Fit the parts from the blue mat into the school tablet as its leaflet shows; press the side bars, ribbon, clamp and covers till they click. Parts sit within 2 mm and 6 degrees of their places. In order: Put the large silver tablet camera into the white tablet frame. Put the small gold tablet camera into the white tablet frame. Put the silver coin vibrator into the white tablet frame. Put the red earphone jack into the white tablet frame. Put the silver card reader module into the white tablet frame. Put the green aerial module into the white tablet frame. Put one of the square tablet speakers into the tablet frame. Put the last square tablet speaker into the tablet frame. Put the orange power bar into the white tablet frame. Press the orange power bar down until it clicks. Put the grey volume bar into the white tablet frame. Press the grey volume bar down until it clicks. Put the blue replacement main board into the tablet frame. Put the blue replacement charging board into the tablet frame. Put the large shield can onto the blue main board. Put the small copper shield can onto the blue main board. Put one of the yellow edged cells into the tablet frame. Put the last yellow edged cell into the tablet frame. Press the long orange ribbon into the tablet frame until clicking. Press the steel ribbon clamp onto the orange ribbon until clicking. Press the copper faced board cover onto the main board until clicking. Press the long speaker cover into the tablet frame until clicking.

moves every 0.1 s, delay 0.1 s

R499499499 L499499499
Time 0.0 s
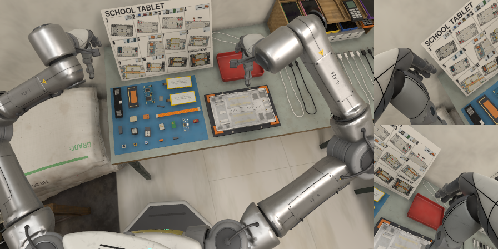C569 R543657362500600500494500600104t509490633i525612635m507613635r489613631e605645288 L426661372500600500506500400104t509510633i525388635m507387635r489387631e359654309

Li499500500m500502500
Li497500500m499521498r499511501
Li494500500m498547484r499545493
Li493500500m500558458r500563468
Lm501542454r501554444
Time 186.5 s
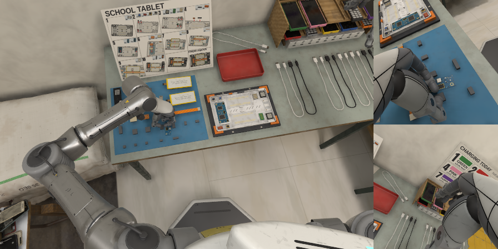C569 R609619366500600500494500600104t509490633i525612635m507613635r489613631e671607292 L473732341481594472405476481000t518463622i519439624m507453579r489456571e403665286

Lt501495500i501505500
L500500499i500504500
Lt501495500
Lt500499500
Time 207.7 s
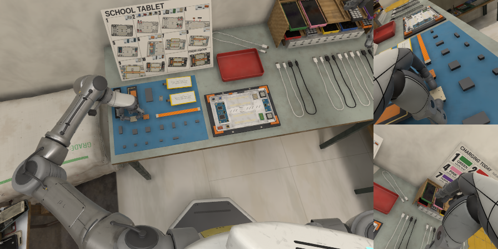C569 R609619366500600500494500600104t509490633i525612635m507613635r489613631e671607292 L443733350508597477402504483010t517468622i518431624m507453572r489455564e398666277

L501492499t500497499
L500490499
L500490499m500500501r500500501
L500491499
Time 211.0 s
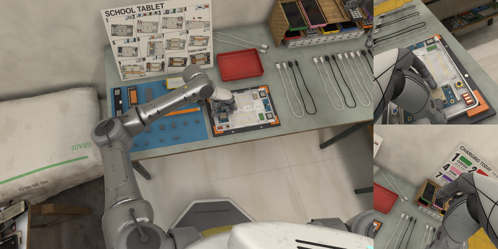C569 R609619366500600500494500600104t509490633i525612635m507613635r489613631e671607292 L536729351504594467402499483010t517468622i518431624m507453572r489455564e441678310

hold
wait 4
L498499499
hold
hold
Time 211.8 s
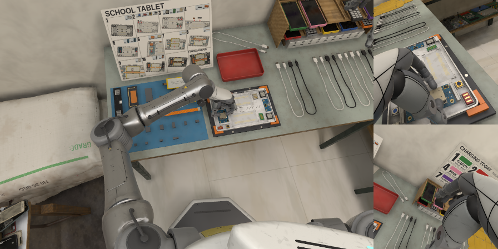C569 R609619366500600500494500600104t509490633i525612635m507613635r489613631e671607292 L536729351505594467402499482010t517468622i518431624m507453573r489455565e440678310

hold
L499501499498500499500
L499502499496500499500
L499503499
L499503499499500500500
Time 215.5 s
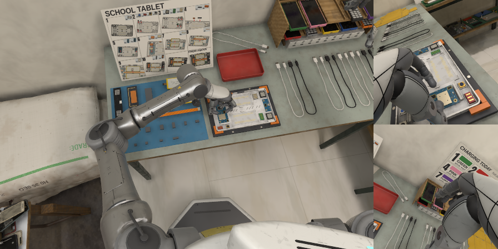C569 R609619366500600500494500600104t509490633i525612635m507613635r489613631e671607292 L534725352511595471402506482014t516471622i518427623m507453580r489456571e437678308

L499499499
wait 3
L491497499t500499500i500501500
L482495499t500497499i500504499m500500498r500500498
L470494499t500499500i500501500m500499500r500501500
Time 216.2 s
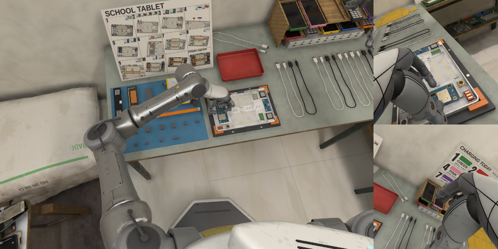C569 R609619366500600500494500600104t509490633i525612635m507613635r489613631e671607292 L531724352511595471402506482014t516470622i518427623m507453580r489456571e436678307

L459495498501500500500t500497500i500503499m500500499r500500499e475491489
L452496498t500501501i500499501m500500501r500500501e471489486
L449496499501500500500
L448497499501500501500
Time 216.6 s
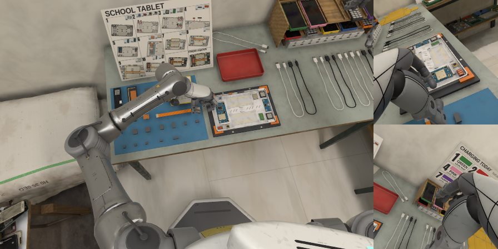C569 R609619366500600500494500600104t509490633i525612635m507613635r489613631e671607292 L513723353511596473402506482012t517469622i518429623m507453579r489456571e424674302

L448498499
L448499499
L448500499501500501500
L448501499
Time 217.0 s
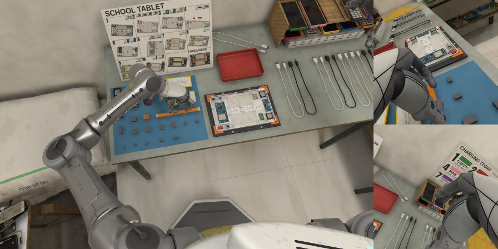C569 R609619366500600500494500600104t509490633i525612635m507613635r489613631e671607292 L490722353510596474402506482013t516470622i518428624m507453580r489456571e412671294

L449501499
L451501499500501501500
L453502499501501501500e489491490
L461503499e491492491
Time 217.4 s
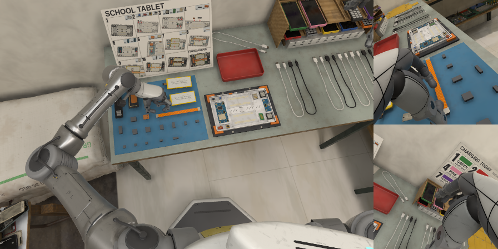C569 R609619366500600500494500600104t509490633i525612635m507613635r489613631e671607292 L468723354509597476402505482013t516470622i518428624m507453580r489456571e404668286

L469505499501500501500
L479505499
L488505499
L495503499
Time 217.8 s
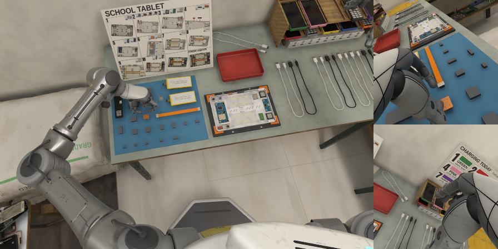C569 R609619366500600500494500600104t509490633i525612635m507613635r489613631e671607292 L456725354509597477402505483013t516470622i518428624m507453580r489456571e400665282

hold
hold
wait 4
L501499500
hold
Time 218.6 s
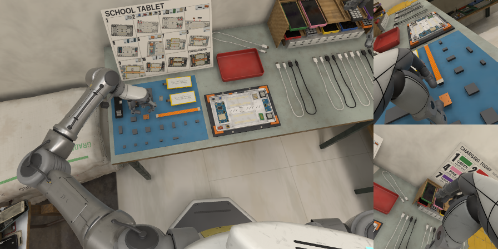C569 R609619366500600500494500600104t509490633i525612635m507613635r489613631e671607292 L455726354509597477402505483013t516470622i518428624m507453580r489456571e400666282

L501499499
hold
hold
L501505496
L501512494
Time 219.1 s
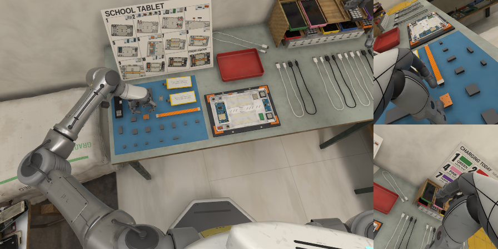C569 R609619366500600500494500600104t509490633i525612635m507613635r489613631e671607292 L456726354509597477402505483013t516470622i518428624m507453580r489456571e401666282

L501514494
L501512495
L501508497
L500504499
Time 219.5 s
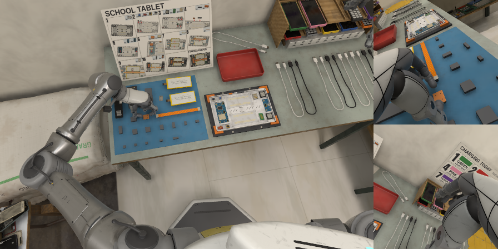C569 R609619366500600500494500600104t509490633i525612635m507613635r489613631e671607292 L456731352509597477402505483013t516470622i518428624m507453580r489456571e401668281

L500502499
L500500499
hold
Lt500498500i500502500
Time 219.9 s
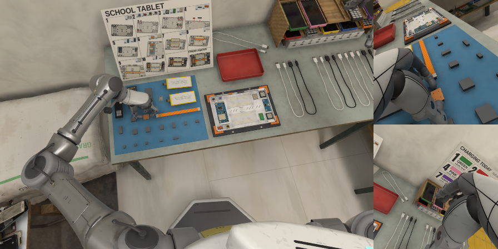C569 R609619366500600500494500600104t509490633i525612635m507613635r489613631e671607292 L456733352509597477402505483013t516470622i518428624m507453580r489456571e401669281

Lt501495500i500505500
Li500505500
Lt501495500i501506500
Lt500499500i500501500
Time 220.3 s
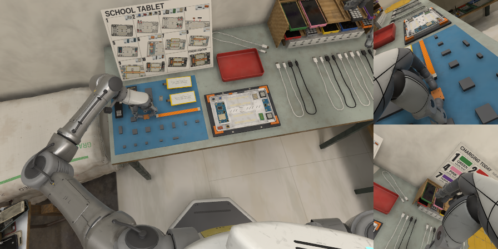C569 R609619366500600500494500600104t509490633i525612635m507613635r489613631e671607292 L456733352509597477402505483007t517466622i518432624m507453580r489456571e401669281

Lt500497499i500504498m500500499r500500499
L500500499500501500500t500496498m500500497r500500497
Lt501495499i501505498m500500496
Lr500500497
Lm500500497r500500497
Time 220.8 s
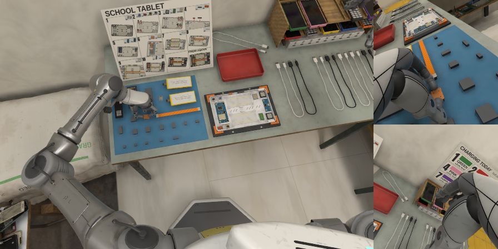C569 R609619366500600500494500600104t509490633i525612635m507613635r489613631e671607292 L456733352508597477401505483007t517466622i518433624m507453576r489456568e401669281

Lm500500497r500500497
hold
L500499499m500499498r500499498
L500498499
L501497499
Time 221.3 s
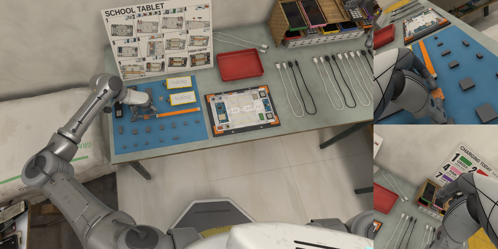C569 R609619366500600500494500600104t509490633i525612635m507613635r489613631e671607292 L456733352508597477401505483007t517466623i518433624m507453573r489456565e401669281

L501495499i500504499m500500499
L500492499t500496499i500503499m500501500
L500490499m500500501r500500501
L500490499
